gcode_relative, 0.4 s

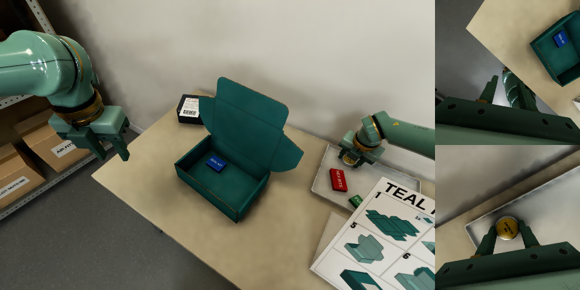R 560 -476 20, 17 -18 -97, -73 -68 0, 47. L 400 228 263, 3 1 -100, -3 -100 -1, 40. Base. Head 0 50. Camera 135 0 611, 64 0 -77, 0 -100 0

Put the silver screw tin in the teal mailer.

T1 G91 G1 X0.1 Y0.5 Z48.5 A0.0 B0.0 C0.0 S40.9
